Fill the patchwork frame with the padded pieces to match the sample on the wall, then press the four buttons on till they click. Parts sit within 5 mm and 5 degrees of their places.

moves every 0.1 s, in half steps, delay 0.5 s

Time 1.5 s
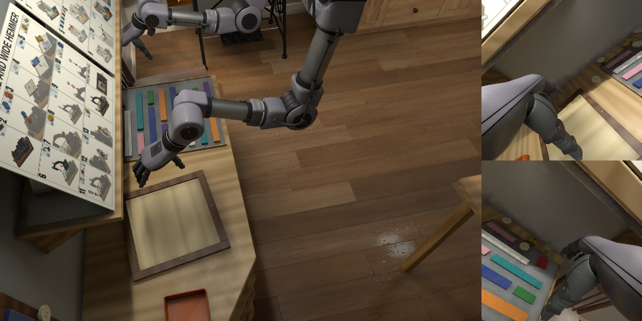C555 R397718516500600500402500480096t515488623i526605624m505606625r484606622l460602603e499684528 L438718396500600500598500520096t515512623i526395624m505394625r484394622l460398603e535690427

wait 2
Rr501490501l500498501
Rr504458494l505476507
Rr505437467l511447495
Rr503449447l512440467
Rr501478457l507462454
Rr500496479l501490466
Rr500499493l499502485
Rr500500495l500501494
R500516500t500503501i500497501m500496500r500501497 L512508502501500498500
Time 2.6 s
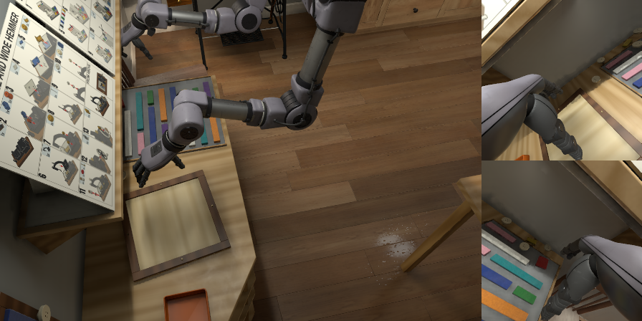C555 R397718516500600500402500480096t515488623i526605624m505606625r488562613l466574610e499684527 L438718396500600500598500520096t515512623i526395624m505394625r484394622l460398603e535690427

R501540503t500507501i499493501m500493500 L531520507501500496500
R508570507t500510501i499490501m500490500l500500499 L549530511501500492500
R510592512500502500500t500511500i499490500m500489500 L560534515501500490500
R520598522500504500500t500510500i499490500m500489500 L567538515502500488500
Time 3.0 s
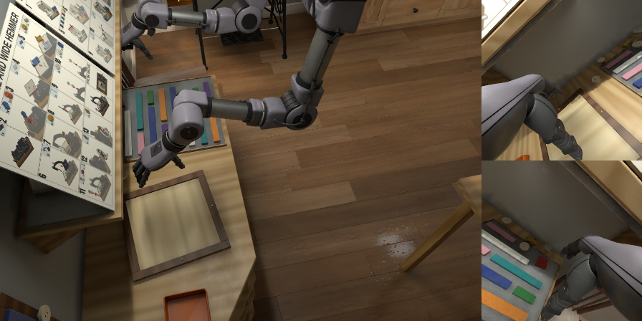C555 R397718516500600500402500480096t515488623i526605624m505606625r489539569l473538563e499684527 L438718396500600500598500520096t515512623i526395624m505394625r484394622l460398603e535690427

R533596533499506502500t500510500i499490500m500489500 L575540516502500488500
R548572551499510502500t500511500i499490500m500489500 L582538519503500486500
R561538567500512500500t500511500i499490500m500489500 L586536520503500486500
R566516577500514500500t500511500i499490500m500489500 L588534521503500486500
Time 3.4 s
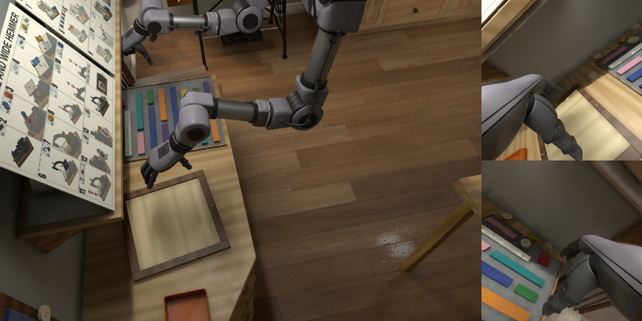C555 R397727517500600500402500480088t515495624i525598626m505599625r489540566l473538560e501685529 L444722398503600501598497520096t515512623i526395624m505394625r484394622l460398603e540691428

R567512575500514500500t500510500i499489500m500489500 L592532522504500484500
R553518559500510500500t500509500i499495500m500495500 L592526522504498484500
R536524541500506500500t500502500i500495500m500496500 L590522522503498486500
R520520522502504501500t500503500 L586518520503500486500
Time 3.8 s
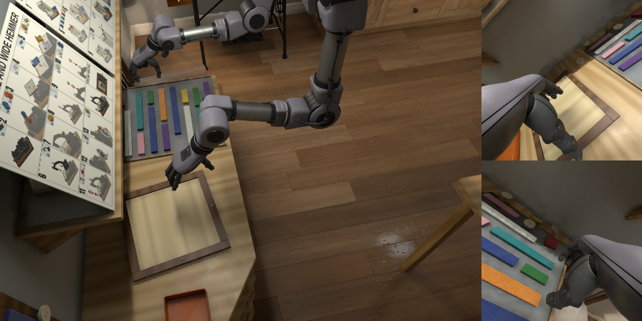C555 R404746524500600500401500485062t515508624i524585626m505585625r489540566l473538560e508689536 L460730402512599502597488520096t515512623i526395624m505394625r484394622l460398603e554693430

Ri500496499m500497499r500500499 L582512519503500486500
Rt501511498i500494498m500494498r500500497l500500498 L576508519502500488500
Rt499500500i500500499m500499500r500501500l500499500 L570506519502500488500
Rt500499501i500502501m500502501r500500501l500500501 L560504515504500489500
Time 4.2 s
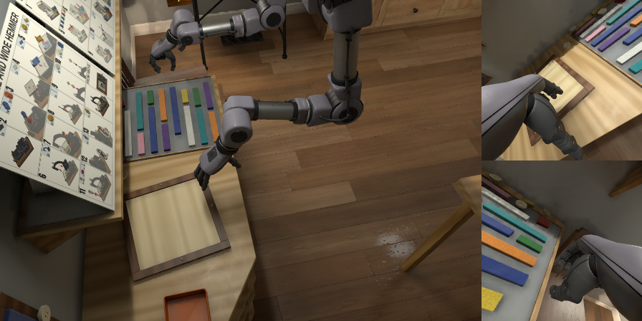C555 R418750540500600500400500494037t515520624i523573626m505572625r489540566l473538560e522693546 L481737407523597505595477520096t515512623i526395624m505394625r484394622l460398603e570691433

R500500500t499496501l500500501 L551502512503500491500
L537500509
hold
L502500501
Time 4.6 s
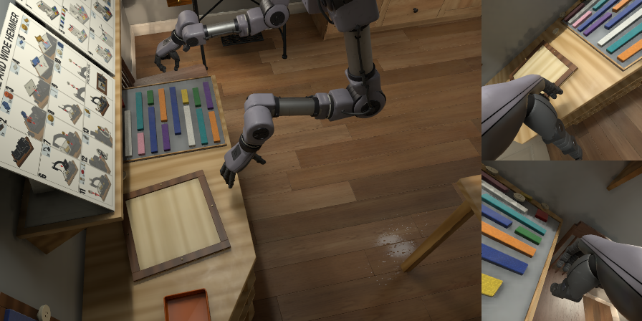C555 R420752543500600500400500496028t515525624i522568625m505569624r489540565l473538559e524693548 L500740411532595506593468520096t515512623i526395624m505394625r484394622l460398603e584687436

hold
hold
B499505505
B495517517
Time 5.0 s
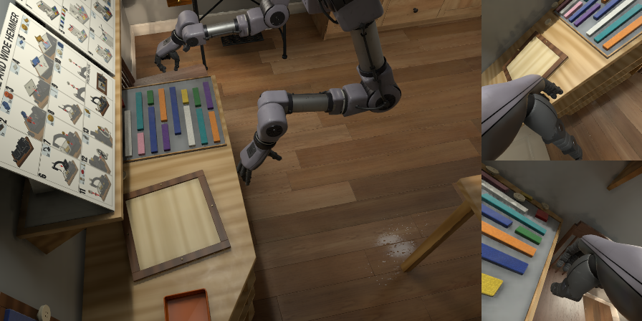C555 R420752543500600500400500496031t515524625i523570626m505570625r489540566l473537560e524693548 L511740414538592508590462519096t515512623i526395624m505394625r484394622l460398603e593684437

B490532532
B486543543
B485546546
B487542542
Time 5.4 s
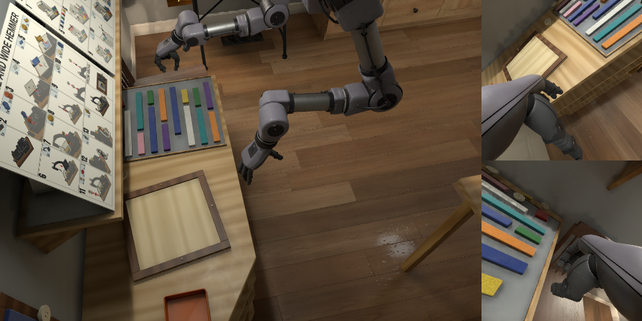C555 R420752543500600500400500496031t515524625i523570626m505570625r489540566l473537560e524693548 L512740415538592508590462519096t515512623i526395624m505394625r484394622l460398603e593683437

B491531530
B496514514
hold
hold
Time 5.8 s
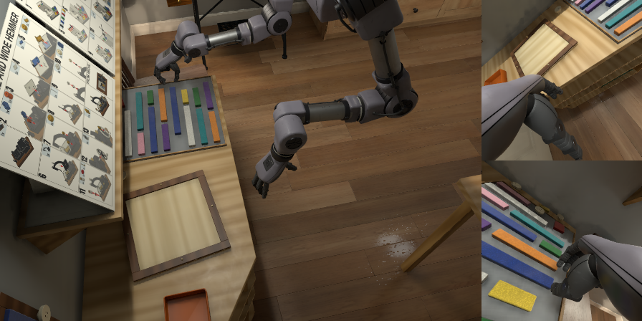C555 R423752520500600500401500487031t515524625i523570626m505570625r489540566l473537560e527693534 L525740400537592511588461527096t515512623i526395624m505394625r484394622l460398603e604683430

hold
hold
hold
R499516502
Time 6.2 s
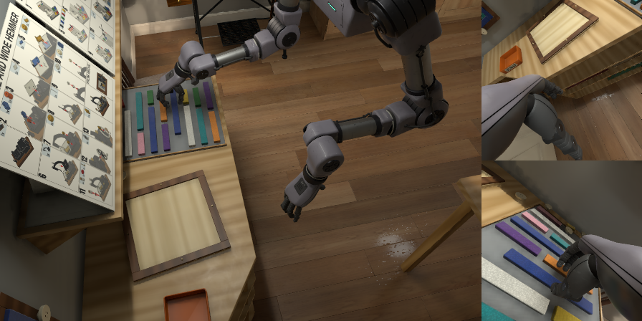C555 R429753494500600500402500478031t515524625i523570626m505570625r489540566l473537560e531693519 L542740385536592515585462535096t515512623i526395624m505394625r484394622l460398603e618683422

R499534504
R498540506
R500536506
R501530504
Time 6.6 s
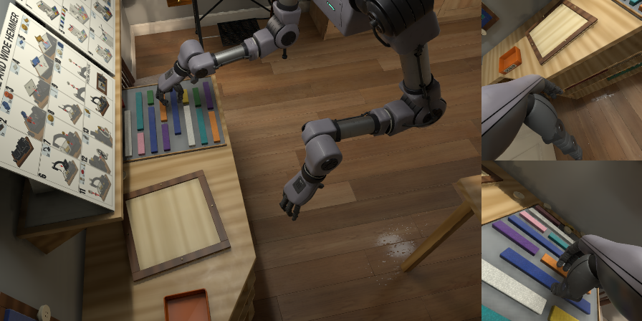C555 R429752496500600500402500478031t515524625i523570626m505570625r489540566l473537560e530693520 L541740386536592514585462535096t515512623i526395624m505394625r484394622l460398603e617683423

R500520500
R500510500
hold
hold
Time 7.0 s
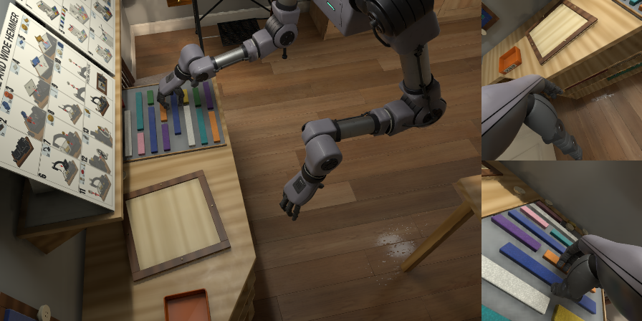C555 R428758497500600500402500478031t515524625i523570626m505570625r489540566l473537560e529693520 L541740386536592514585462535096t515512623i526395624m505394625r484394622l460398603e617683423

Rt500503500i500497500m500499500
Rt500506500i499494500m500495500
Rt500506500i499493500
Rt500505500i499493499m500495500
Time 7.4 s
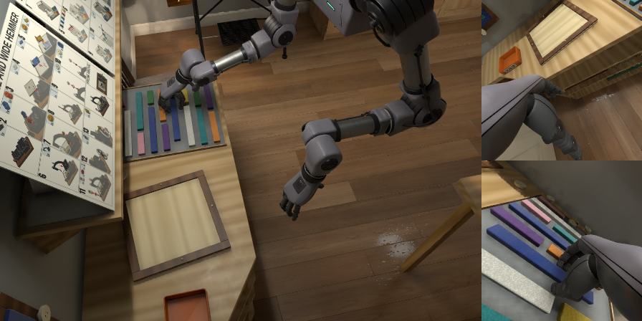C555 R428763497500600500402500478031t515524625i523570626m505570625r489540566l473537560e528693520 L541740386536592515585462535096t515512623i526395624m505394625r484394622l460398603e617683423

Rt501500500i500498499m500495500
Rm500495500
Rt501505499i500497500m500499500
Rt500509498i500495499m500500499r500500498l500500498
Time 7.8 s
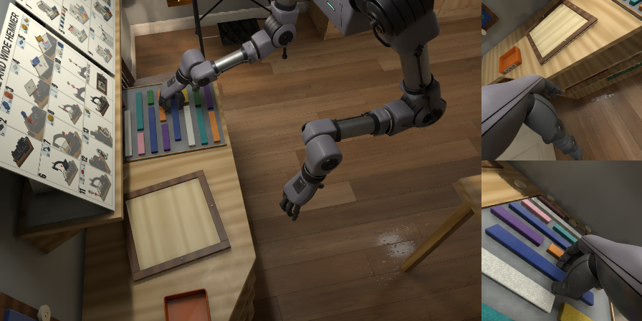C555 R428763497500600500402500478024t515527625i522566626m505567625r489540566l473537560e528693520 L541740386536592515585462535096t515512623i526395624m505394625r484394622l460398603e617683423

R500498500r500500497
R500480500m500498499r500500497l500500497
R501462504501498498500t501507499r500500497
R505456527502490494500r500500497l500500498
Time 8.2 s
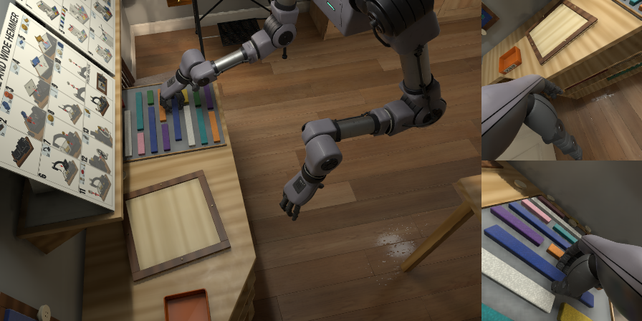C555 R428763497500600500402500478022t515526625i522564625m505563626r489540566l473537560e528693520 L541740386536592515585462535096t515512623i526395624m505394625r484394622l460398603e617683423

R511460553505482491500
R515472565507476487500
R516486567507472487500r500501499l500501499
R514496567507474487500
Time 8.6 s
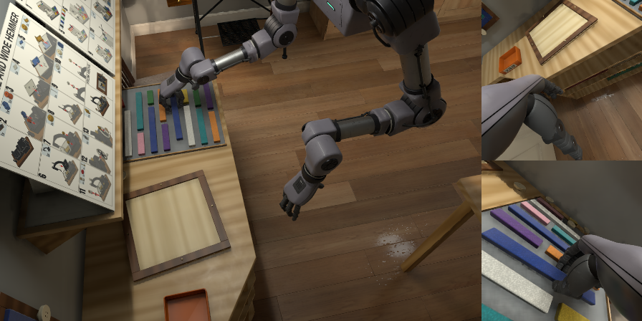C555 R428760497500600500402500478020t514528625i522564626m505564625r489540563l473538557e528693520 L541740386536592515585461535096t515512623i526395624m505394625r484394622l460398603e617683423

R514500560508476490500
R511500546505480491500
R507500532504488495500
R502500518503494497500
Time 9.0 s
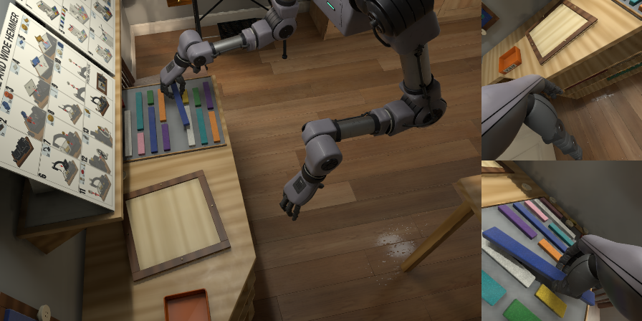C555 R431752509506600505407507464020t514528625i522564626m505564625r489540561l473538556e529693530 L541740386536592515585461535096t515512623i526395624m505394625r484394622l460398603e617683423

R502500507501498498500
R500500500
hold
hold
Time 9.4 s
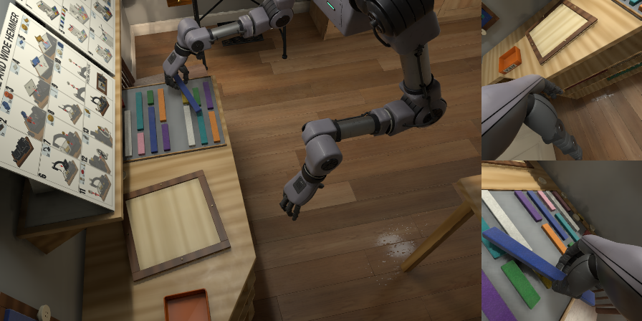C555 R434752521512599511415516450020t514528625i522564626m505564625r488541560l473538555e527691544 L541740386536592515585461535096t515512623i526395624m505394625r484394622l460398603e617683423

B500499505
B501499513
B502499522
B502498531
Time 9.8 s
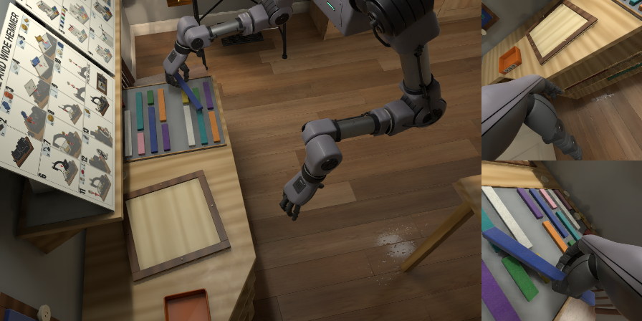C555 R434752522512599512416517449020t514528625i522564626m505564625r488541560l473538555e526690546 L541740386536592515585462535096t515512623i526395624m505394625r484394622l460398603e617683423

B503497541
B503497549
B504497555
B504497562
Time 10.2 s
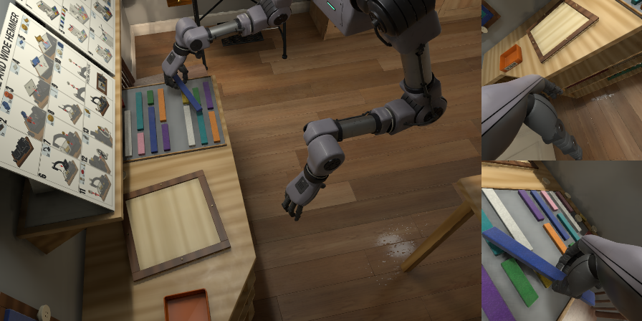C555 R433752519512599512417517447020t514528625i522564626m505564625r488541560l473538555e525690546 L543740386535592515584461537096t515512623i526395624m505394625r484394622l460398603e618683424

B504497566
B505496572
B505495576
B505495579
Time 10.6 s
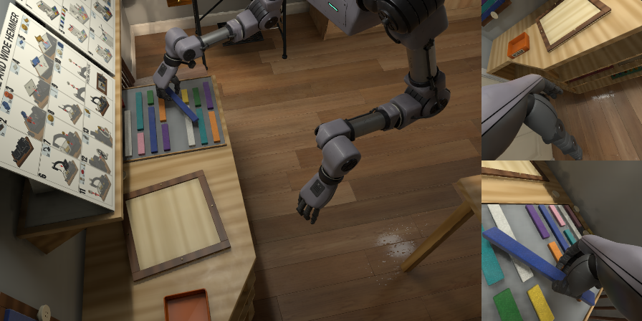C555 R427752502510599514425517436020t514528625i522564626m505564625r488541560l473538555e516690541 L554740384533592520579462548096t515512623i526395624m505394625r484394622l460398603e622683431

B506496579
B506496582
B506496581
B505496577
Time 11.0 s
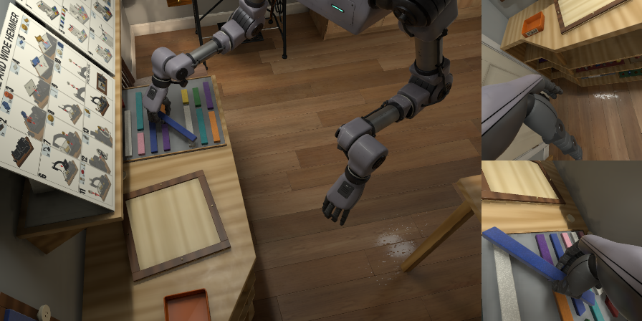C555 R422752473507598516440517422020t514528625i522564626m505564625r488541560l473538555e501690530 L571740384528592527567462564096t515512623i526395624m505394625r484394622l460398603e628683444

B505496575
B505496570
B504496567
B504497561
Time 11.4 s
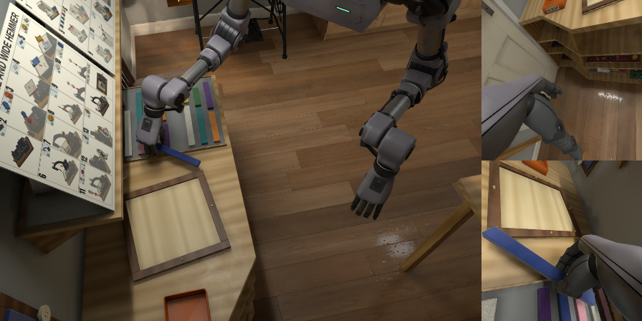C555 R424752438503598517461517410020t514528625i522564626m505564625r488541560l473538555e487690513 L590740389520592532549462578096t515512623i526395624m505394625r484394622l460398603e631683461

B504497552
B503497546
B502498537
B502498529
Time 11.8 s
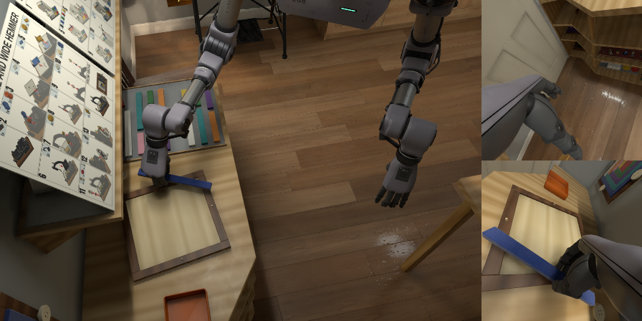C555 R434752408499598517482517403020t514528625i522564626m505564625r488541560l473538555e478690495 L606740398513592536531462587096t515512623i526395624m505394625r484394622l460398603e630683477

B502499521
B501499512
hold
hold
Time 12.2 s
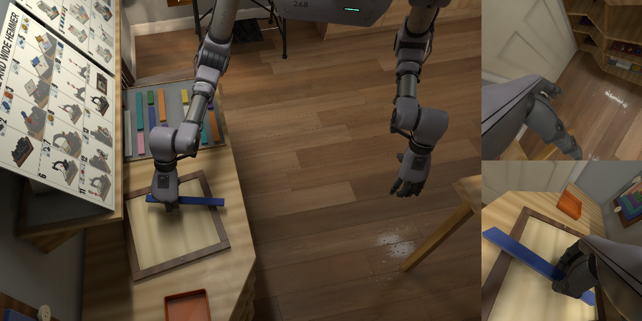C555 R444752389496598517497517401020t514528625i522564626m505564625r488541560l473538555e474690481 L616740406507592538517462591096t515512623i526395624m505394625r484394622l460398603e627683488

hold
hold
hold
R485500514504492501500
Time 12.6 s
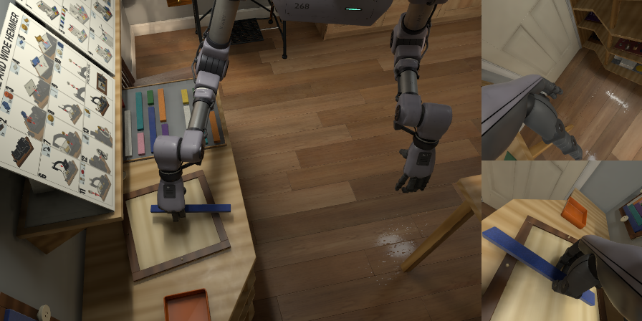C555 R448752383495599517503517401020t514528625i522564626m505564625r488541560l473538555e473690475 L619740409505592538512462592096t515512623i526395624m505394625r484394622l460398603e625683493

R468500531508484503500
R451500546511478504500
R444502556513472505500
R444502554513470505500
R451502546511474504500
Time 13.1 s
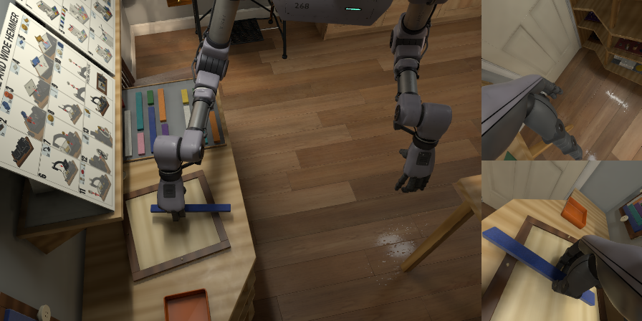C555 R448752383496599517503517401020t514528625i522564626m505564625r488541560l473538555e473690475 L619740409505592538512462592096t515512623i526395624m505394625r484394622l460398603e625683493

R464502534509482503500t502507498i500496499l500500499
R476504525508488503500
R486504514504494501500
R494502506502496501500
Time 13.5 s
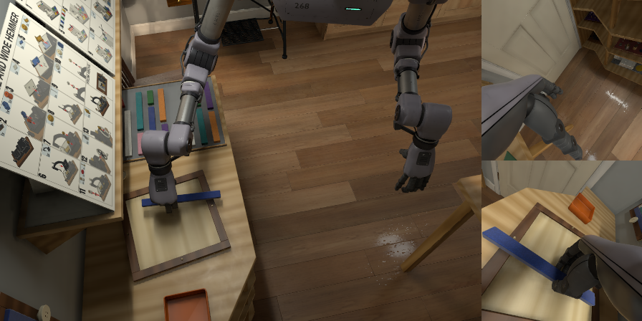C555 R438753392489597523518524405020t514528625i522564626m505564625r488541560l473538555e462686480 L619740409505592538512462592096t515512623i526395624m505394625r484394622l460398603e625683493

R497502503
hold
R500500500
hold
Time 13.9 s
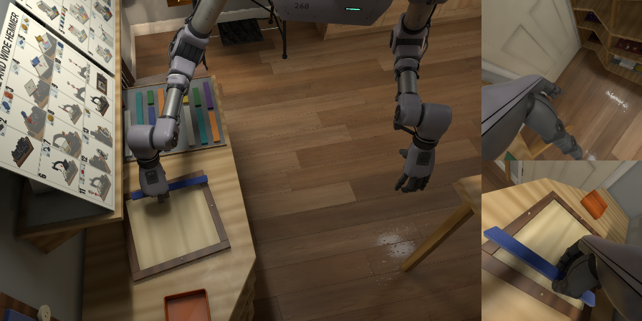C555 R430753401483595527531532411020t515528625i522564626m505564625r488541560l473538554e454682483 L619740409505592538512462592096t515512623i526395624m505394625r484394622l460398603e625683493

R499500497
R489496496
R481492493
R477494492499502502500
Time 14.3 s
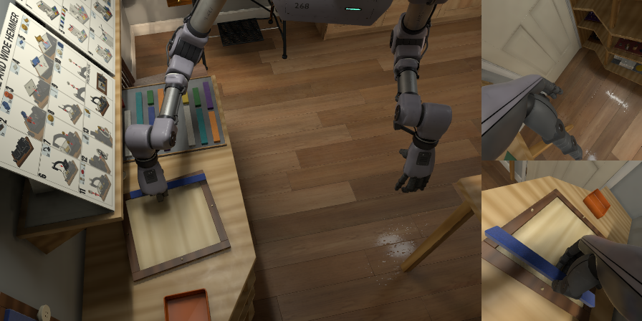C555 R429753402482594528533533411020t515528625i522564626m505564625r488541560l473538554e453681483 L619740409505592538512462592096t515512623i526395624m505394625r484394622l460398603e625683493

R481498493
R487500495
hold
hold
R500500500
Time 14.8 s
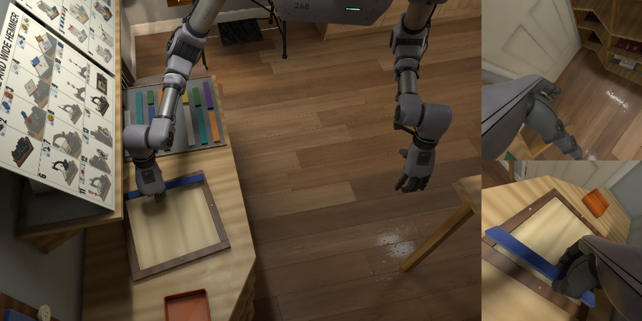C555 R427753401482594528533533411020t515528625i522564626m505564625r488541560l473538554e452681482 L619740409505592538512462592096t515512623i526395624m505394625r484394622l460398603e625683493

hold
Rt500507499m500497499
hold
R495506496501498498500
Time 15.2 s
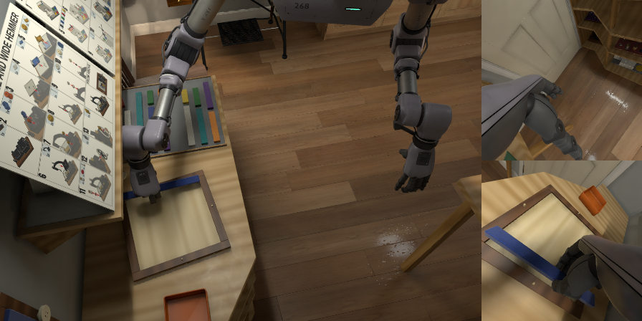C555 R424752400481594528532533411020t515528625i522564626m505564625r488541560l473538554e451680480 L619740409505592538512462592096t515512623i526395624m505394625r484394622l460398603e625683493

R491512495502498494500
R495518496
R498522499501498498500
R503520503
R503512503500498500500
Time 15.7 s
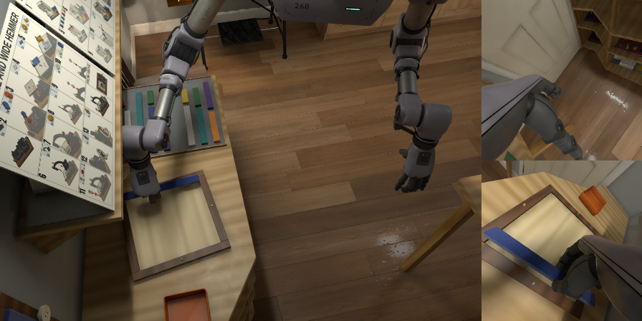C555 R423753400482594528532533411020t515528625i522564626m505564625r488541560l473538554e451680480 L619740409505592538512461592096t515512623i526395624m505394625r484394622l460398603e625683493

R502508505500498500500
R504508506501498498500
R501510503502500494500
R500512500503500491500
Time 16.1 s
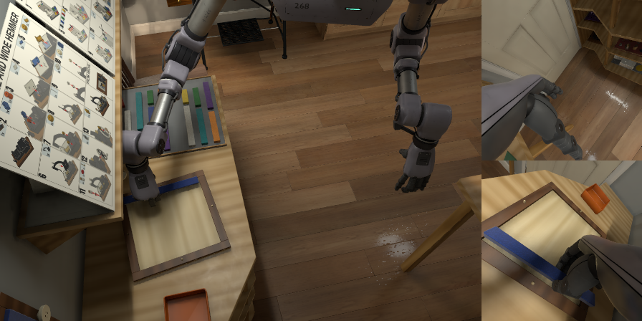C555 R423757399484594529534532412020t515528625i522564626m505564625r488541560l473538554e451681477 L619740409505592538512462592096t515512623i526395624m505394625r484394622l460398603e625683493

R498514499503500491500
R498512499503502492500t501505499i500497500m500498499
Rt500502500i500499500m500499500
R500502500t500499500i500501500m500501500
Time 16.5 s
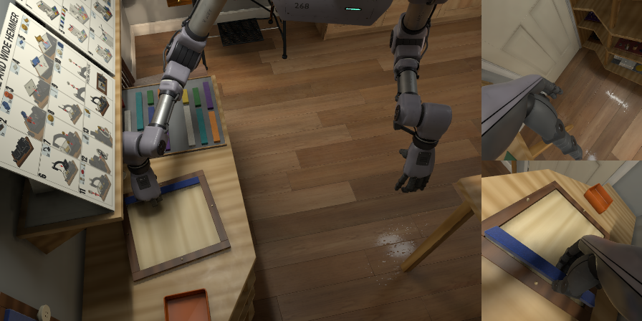C555 R423759400484594529536533412020t514528625i522564626m505564625r488541560l473538554e452681477 L619740409505592538512462592096t515512623i526395624m505394625r484394622l460398603e625683493

hold
Ri500502500m500502500
Rt500499500m500502500
Rt500497500i500504500m500503500
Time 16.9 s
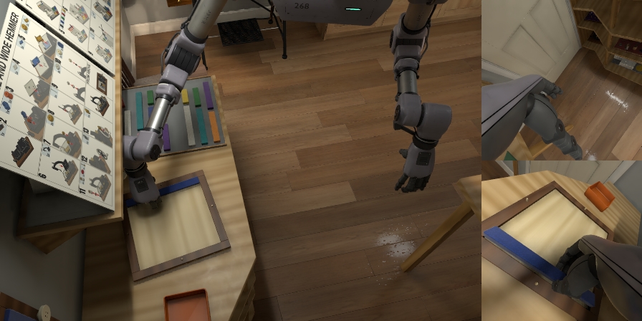C555 R423761400490595531537532413021t514528625i522564626m505564625r488541560l473538554e452681473 L619740409505592538512462592096t515512623i526395624m505394625r484394622l460398603e625683493

Rt500495499i501508500m500505500r500500502l500500502
Rt501497499i501509500r500499504l500499503
Ri501508500r500499505l500499504
R501500503t501501500i501507500l500499503
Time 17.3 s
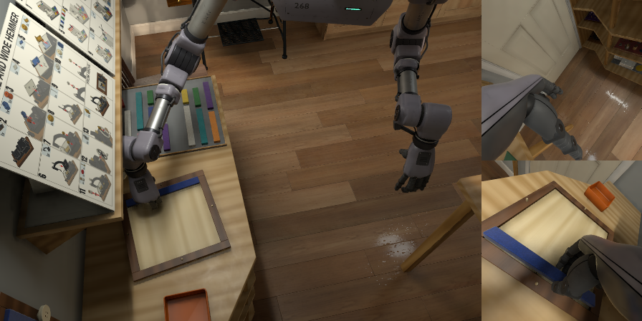C555 R423761400490595531537532413023t514526625i522564626m505565625r488541560l473538554e452681472 L619740409505592538512462592096t515512623i526395624m505394625r484394622l460398603e625683493

R498498512t500501500m500502500r500500502l500500502
R493494521m500501500
R491494520i500502501r500500501l500500501
R497498509i500498501m500499500
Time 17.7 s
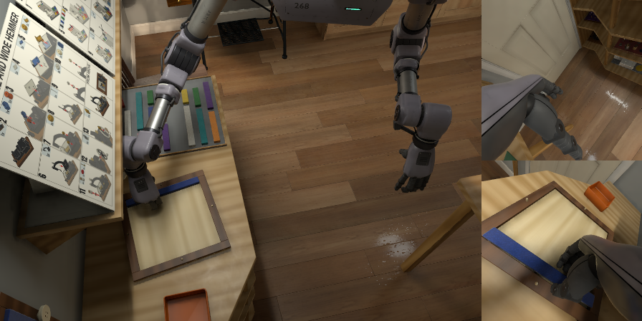C555 R423761400490595531537532413032t515522624i522569625m505569625r489540563l473538556e452681473 L619740409505592538512462592096t515512623i526395624m505394625r484394622l460398603e625683493

R503500491i500496500
R507498479i500496500
R507486479
R504478489i500499500
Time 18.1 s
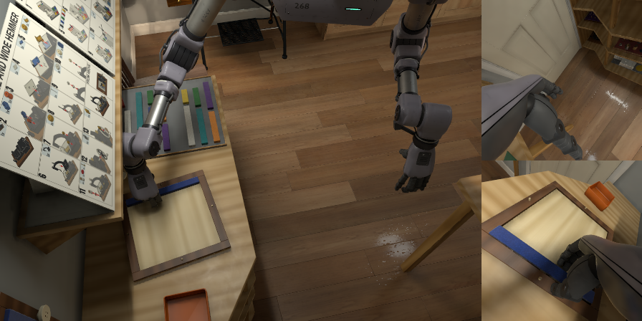C555 R422760403490595531537532413035t515523624i523575625m505571625r489540565l473537559e450680475 L619740409505592538512461592096t515512623i526395624m505394625r484394622l460398603e625683493

R501484498i500499500
hold
hold
hold
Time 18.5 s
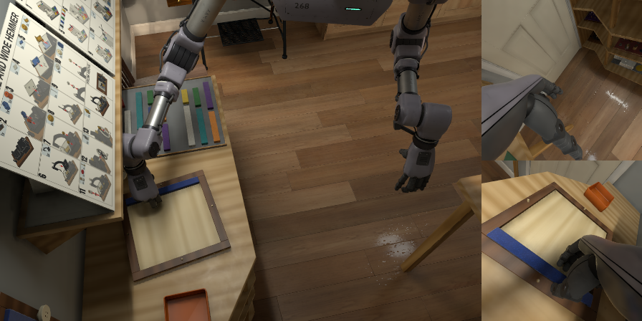C555 R423760401491595531537532413033t515523624i523571625m505570625r489540566l473537559e450680474 L619740409505592538512462592096t515512623i526395624m505394625r484394622l460398603e625683493

R496494511498508499500
R493486525496516499500
R490488541496526499500
R491492548494532498500
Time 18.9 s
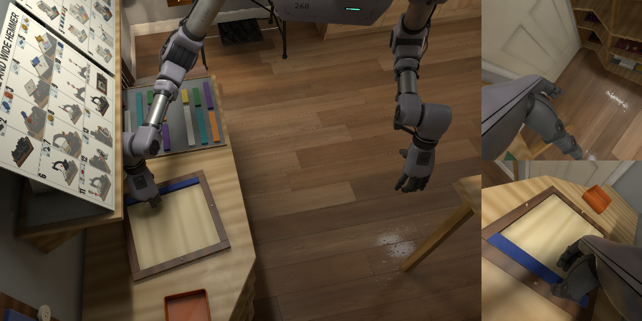C555 R423757400490595531537532413032t515523624i523570625m505570625r489540566l473537559e450680475 L619740409505592538512461592096t515512623i526395624m505394625r484394622l460398603e625683493

R491496554494536500500
R489498554494536500500
R489498554492536499500
R489500554492536499500
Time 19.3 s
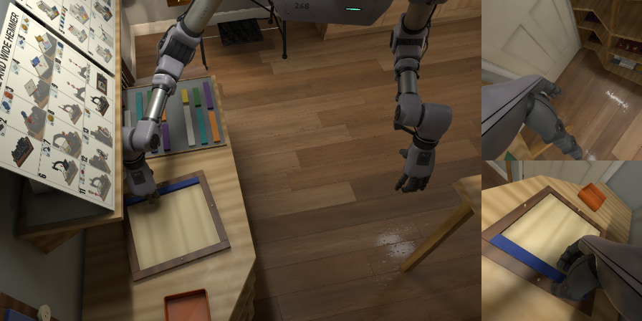C555 R422755404493595530530531409032t515523624i523570626m505570625r489540566l473537559e448678479 L619740409505592538512461592096t515512623i526395624m505394625r484394622l460398603e625683493

R489500554493536502500
R492500552493536502500
R492502552493536502500
R492502552495536502500
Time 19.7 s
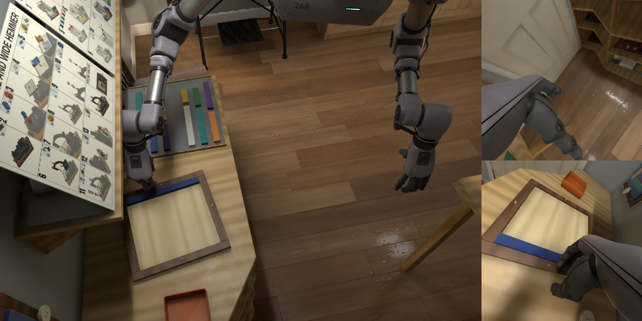C555 R420754415501597526504526404032t515523624i523570625m505570625r489540566l473537559e442671494 L619740409505592538512461592096t515512623i526395624m505394625r484394622l460398603e625683493

R489500554495536502500
R489500554494536504500
R491502554494536504500
R494502553494536504500
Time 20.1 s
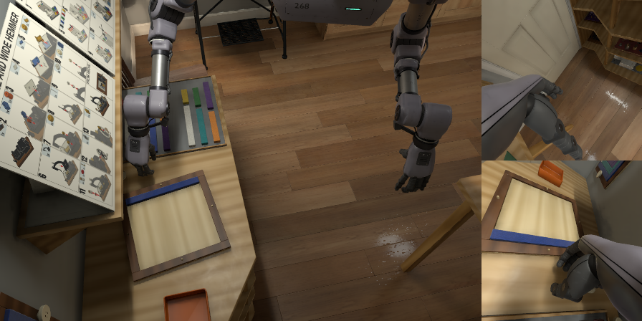C555 R418754426507598519477521405032t515523624i523570626m505570625r489540566l473537559e439662507 L619740409505592538512461592096t515512623i526395624m505394625r484394622l460398603e625683493

R492500552494536504500
R491500554494536504500
R491502554494536504500
R492502552496538505500
